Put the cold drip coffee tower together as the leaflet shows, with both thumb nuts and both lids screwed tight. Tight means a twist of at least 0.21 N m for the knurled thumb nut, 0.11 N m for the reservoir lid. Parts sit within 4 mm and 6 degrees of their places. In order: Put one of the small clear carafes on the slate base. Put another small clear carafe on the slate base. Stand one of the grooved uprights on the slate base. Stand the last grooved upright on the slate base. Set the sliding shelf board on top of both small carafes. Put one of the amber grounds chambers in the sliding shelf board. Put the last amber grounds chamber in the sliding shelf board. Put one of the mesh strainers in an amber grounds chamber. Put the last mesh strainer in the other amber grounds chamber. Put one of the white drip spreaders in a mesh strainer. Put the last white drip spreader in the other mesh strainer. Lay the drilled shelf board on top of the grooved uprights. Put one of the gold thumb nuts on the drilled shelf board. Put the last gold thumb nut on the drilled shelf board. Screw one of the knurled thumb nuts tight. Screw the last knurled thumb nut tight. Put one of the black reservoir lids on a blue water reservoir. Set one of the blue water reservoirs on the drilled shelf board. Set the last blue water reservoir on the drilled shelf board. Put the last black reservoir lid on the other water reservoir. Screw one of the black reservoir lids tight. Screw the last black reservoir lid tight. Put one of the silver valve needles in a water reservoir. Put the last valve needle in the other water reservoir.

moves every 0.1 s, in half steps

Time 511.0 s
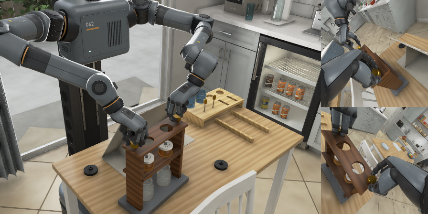C531 R483658459499600500596501471013t517525623i525565625m506545564r486543556e376580482 L520659503500600500581500559020t519473624i525435625m506436624r486457556e549603603

L498500501500508500500
L498500501500508500500
hold
L500500500500498500500
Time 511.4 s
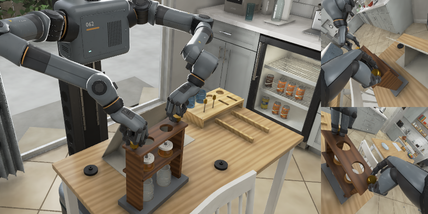C531 R483658459499600500596501471013t517525623i525565625m506545564r486543556e376580482 L520659503500600500583500556020t519473624i525436625m506436624r486457556e548603602

hold
hold
R500500500
hold
R500500500500508500500
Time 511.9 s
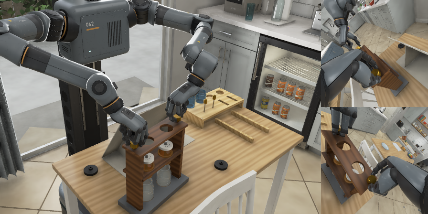C531 R483658459499600500595501470013t517525623i525565625m506545564r486543556e376580482 L520659503500600500582500558020t518473624i525436625m506436624r486457556e549603603

R500500500500522500500 Lt495475491
R498500501499530498500
R498502501499532498500
R500502500500534500500
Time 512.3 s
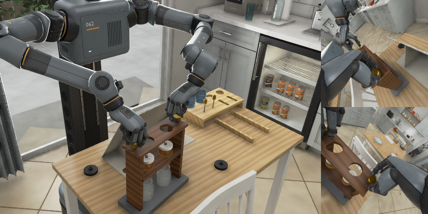C531 R483658459500600500587500450013t516525623i525565625m506545564r486543556e375582482 L520659503500600500582500558020t518473623i525436625m506436624r486457556e549603603

R500502500500534500500
R500502500500534500500
R498502501500532500500
R498502501500532500500
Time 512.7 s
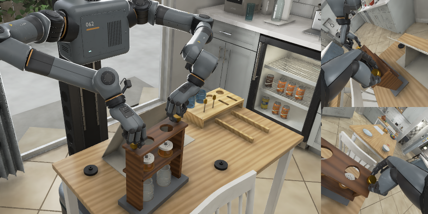C531 R483658459500600501572500430013t516525623i525565625m506545564r486543556e377584481 L520659503500600500582500558020t518473623i525436625m506436624r486457556e549603603

R500502500500534500500
R500502500500534500500
R500502500498532501500
R500502500501532502500
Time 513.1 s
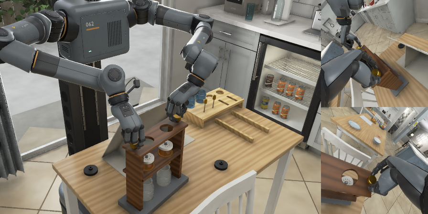C531 R483658459500600500552500415013t516525623i525565625m506545564r486543556e380586480 L520659503500600500582500558020t517473623i525436625m506436624r486457556e549603603

R500502500501534502500
R500502500500534500500
R500500500500532500500
R500502500500534500500
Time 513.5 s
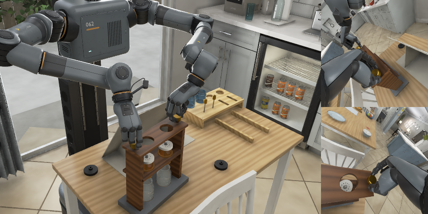C531 R482658459501600501530500404013t516525623i525565625m506545564r486543556e384588479 L520659503500600500582500558020t517473623i525436625m506436624r486457556e549603603

R500502500499534503500
R500502500501534502500
R500502500500534500500
R500502500500532500500
